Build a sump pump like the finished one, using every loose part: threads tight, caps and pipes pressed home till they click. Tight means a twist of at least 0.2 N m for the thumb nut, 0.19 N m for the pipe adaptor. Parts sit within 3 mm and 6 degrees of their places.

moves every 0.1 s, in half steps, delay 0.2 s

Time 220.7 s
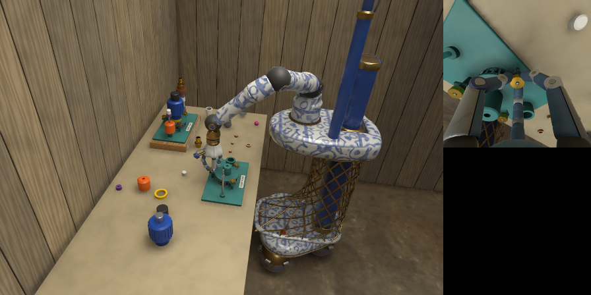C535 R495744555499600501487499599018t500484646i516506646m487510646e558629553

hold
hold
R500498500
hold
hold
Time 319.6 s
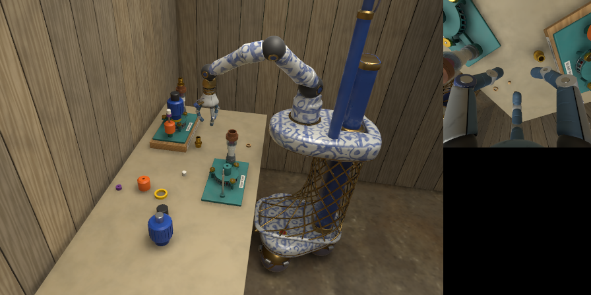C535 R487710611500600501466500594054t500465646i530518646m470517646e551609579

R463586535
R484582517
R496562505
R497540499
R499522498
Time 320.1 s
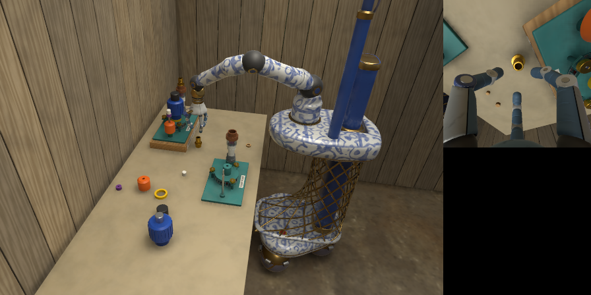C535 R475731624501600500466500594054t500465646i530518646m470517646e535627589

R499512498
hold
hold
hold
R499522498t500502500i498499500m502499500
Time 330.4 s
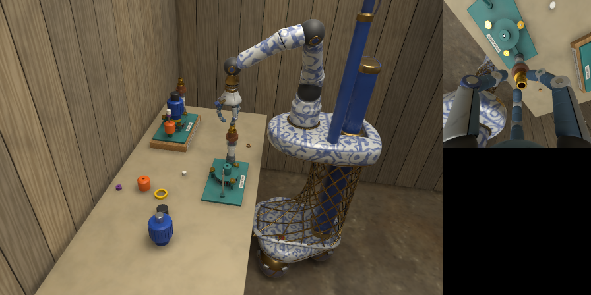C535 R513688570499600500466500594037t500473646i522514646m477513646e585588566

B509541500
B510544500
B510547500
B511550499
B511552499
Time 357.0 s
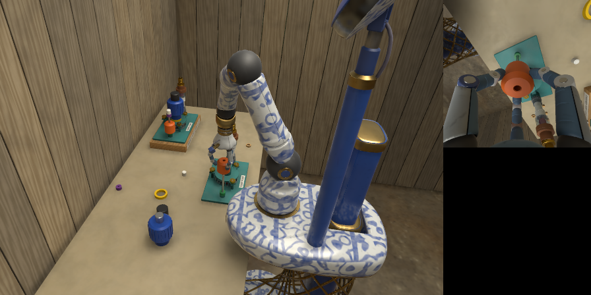C535 R507711523499600499456500590048t500469646i528516646m471517646e516587471

R501570502
R498568501
R498562501e475534549
R500552500
R500538500
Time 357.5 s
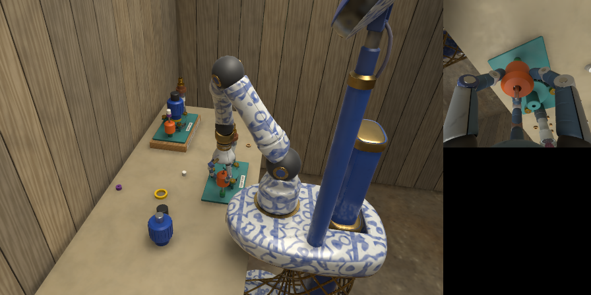C535 R507730523500600499456501590048t500469646i528516646m471516646e506596484

R500522500
R500510500
hold
hold
Rt500512496i485491495m516491494
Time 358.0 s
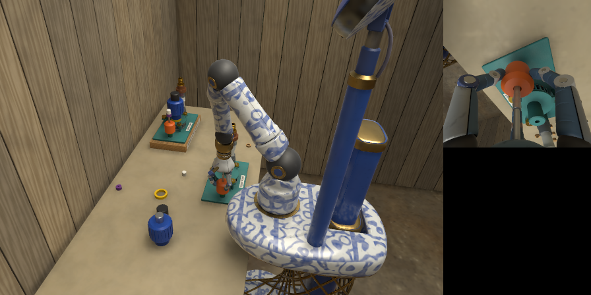C535 R507738523500600499456500590048t500469646i528516646m471517646e503601492

R500502500t500504499i495497499m506497499
R498502501t500499500i501500500m499500500
Rt500499500i501501500m499500500
Rt500499500i501501500m499501500
R500500500t500498500i502501500m499501500
Rt500494500i505503500m496503500
Rt500491500i506504500m494504500
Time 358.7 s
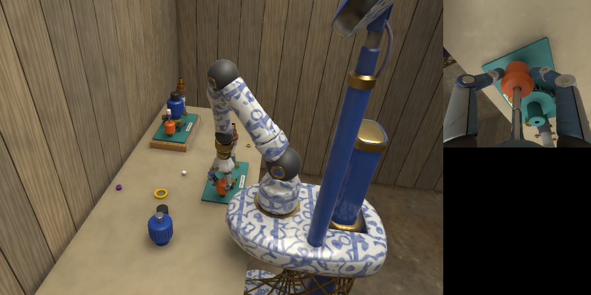C535 R507739523499600499456500590053t500467646i530517646m469518646e503601492

Rt500493500m496503500
Rt500497500m498501500
hold
R500498500
R500494500
R500478500
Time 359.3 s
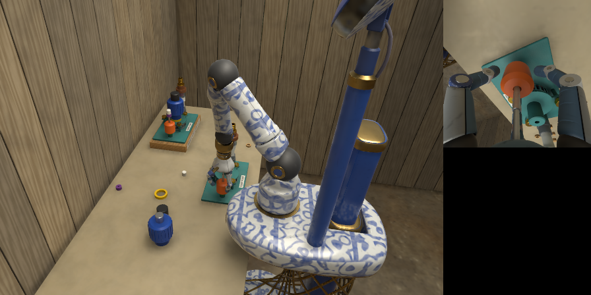C535 R507739523499600499456500590067t500458646i536521646m464521646e503601492

R502458499
R501432497
R500410500
R498406501
R498412501
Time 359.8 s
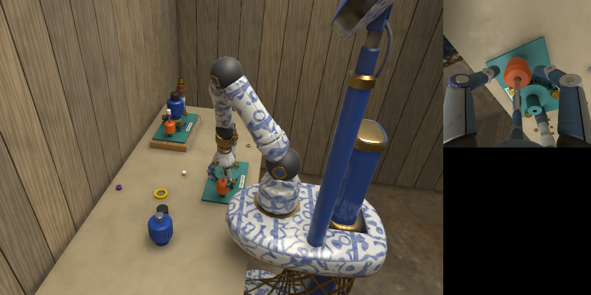C535 R507729522499600499456500590067t500458646i536521646m464521646e506595483

R500434500e536474456
R503460501
R500482500
hold
hold
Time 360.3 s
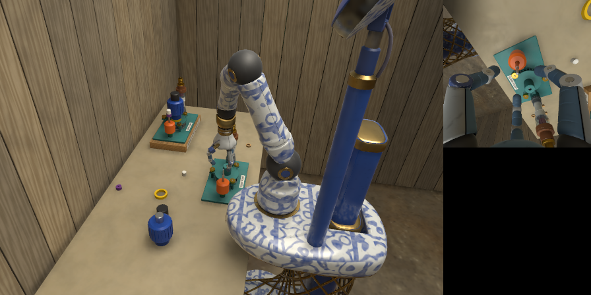C535 R507709522499600499456500590067t500458646i536521646m464521646e518586470

hold
B503500500
B511498500
R498500501 B521495500
B528493500
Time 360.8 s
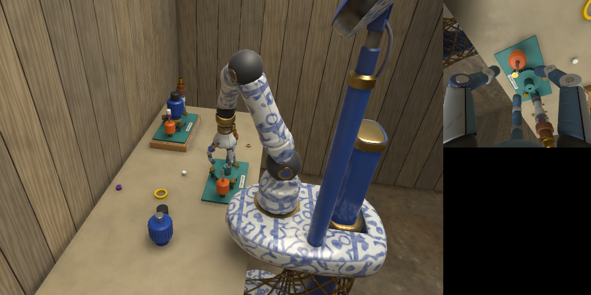C535 R506708522499600499456500590067t500458646i536521646m464521646e517585469

B530493500
B528494500
B520496500
hold
hold
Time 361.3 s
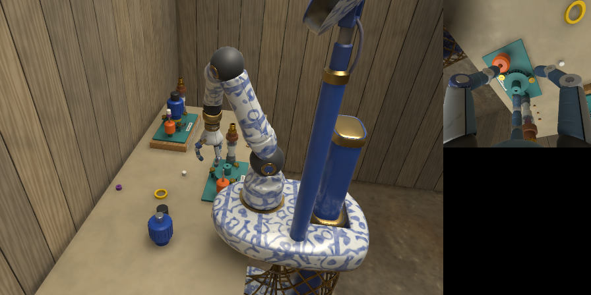C535 R493708528499600499456500590067t500458646i536521646m464521646e504585475

hold
hold
hold
hold
R494478502t500503500i498499500m502499500
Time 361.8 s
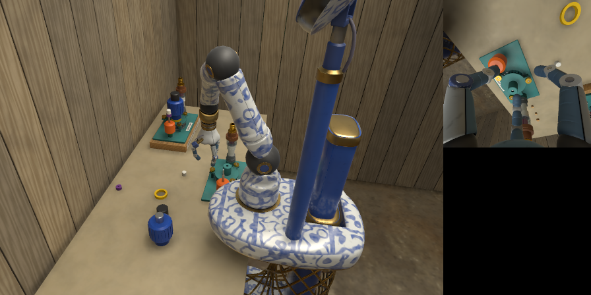C535 R491708529499600499456500590067t500458646i536521646m464521646e502585475

R482458502500498500500t500505500i493496500m504498500
R459470502500494500500i496498500m504498500
R431494506501492502500t500505500i496498500m504498500
R403514507501490502500t500505500i496498500m504498500
R388526507501486502500m504498500
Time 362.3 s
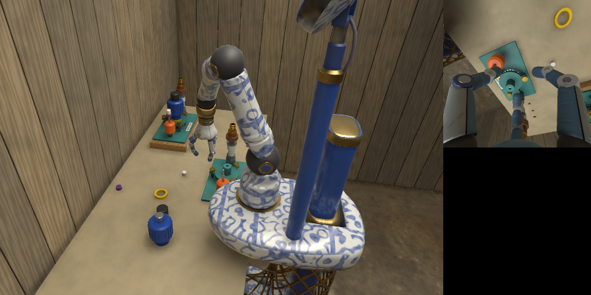C535 R488703529499600499455500589061t500462646i532519646m466520647e504584473

R384534507502486503500t500501500i499499500m502499500
R382536509500486504500t500507499i492495498m508495498e426552507
R381536507500486504500t500501500i499499500m502499500e429558507
R381538507502486506500t500506498i493496498m507496498e437558509
R381540507502486506500t500498500i503502501m498501501
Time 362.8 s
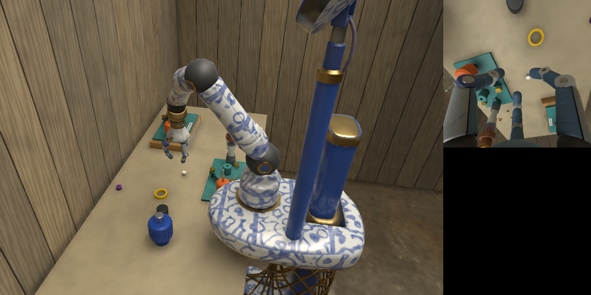C535 R457709531499600500444499583048t500468646i527516646m472516646e485596474

R383540506502486506500
R383540506502486506500
R384538505502486506500t500498501
R382538509502486506500
R384538512503486505500
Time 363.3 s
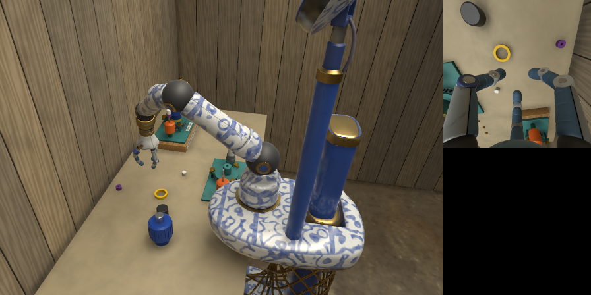C535 R424720533496600500434497575046t500469646i527516646m473515646e468614477

R388544510503486505500
R396550507502488506500
R429566505499492506500
R463576502500494504500
R484564501
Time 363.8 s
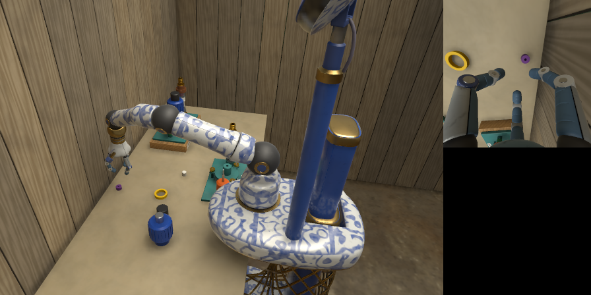C535 R394731534494600501425495566048t500468647i528516646m473516647e458641487

R493542500
R500524500
R500512500
R500506500
hold
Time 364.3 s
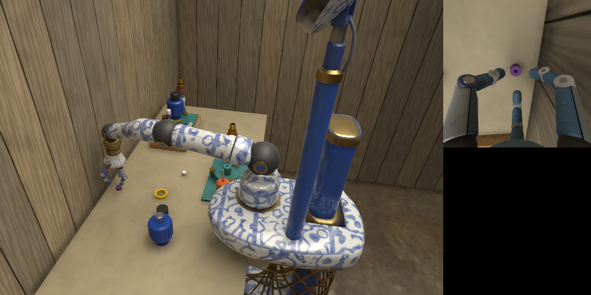C535 R388746534493600501423494564048t500468647i528516646m473516647e456655491

hold
hold
R500518500
R502538499
R501540502
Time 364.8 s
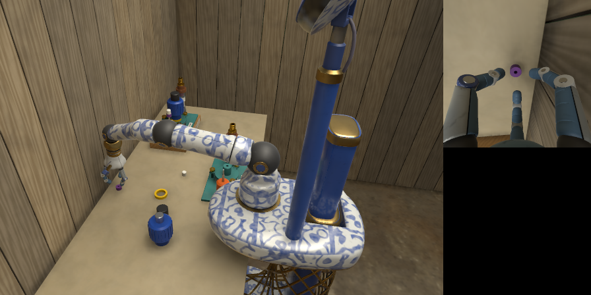C535 R388747534492600501423493564048t500468647i528516646m473516647e456655491

R503532501
R501522502
R500514500
hold
hold
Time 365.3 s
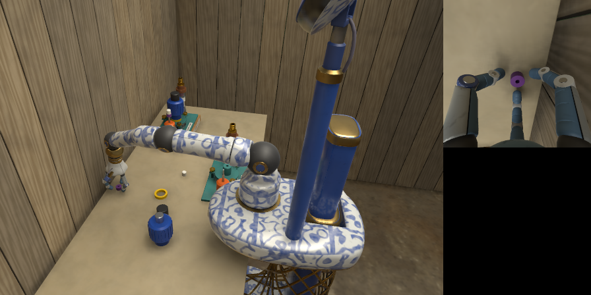C535 R389756535493600501423494564048t500468647i528516646m473516647e457662493

hold
Rt500505500i496498500m504498500
hold
Rt500505500i496498500m504498500
Rt500505500i496497500m504497500
Rt500505500i496497500m504497500
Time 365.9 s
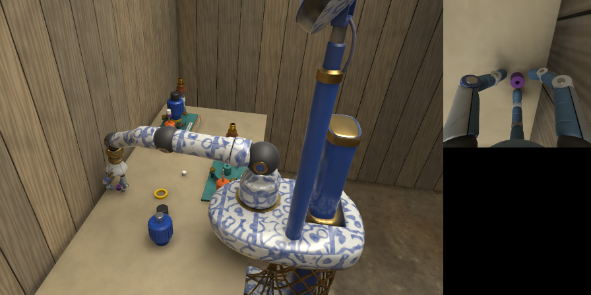C535 R389756535493600501423493564040t500472647i525515646m476514647e457662493

Rt500505500i496498500m504497500
Rt500505500i496498500m504498500
Rt500505500i496498500m504498500
Rt500505500i496498500m505498500
Rt500505500i496497500m505498500
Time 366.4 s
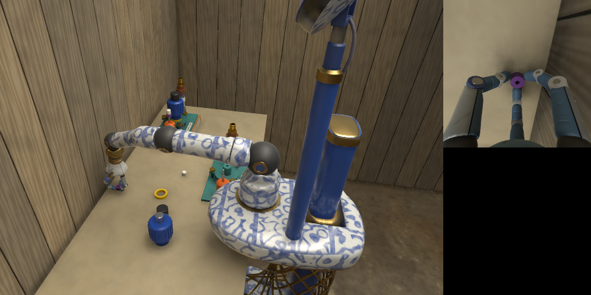C535 R389756535493600501423493564027t500480647i519511646m481511647e457662493

Rt500502499i497498499m503498499
Rt500507496i491494495m509494495
Rt500511494i485491491m515491491
Rt500513494i484491491m516491491
Rm515491491
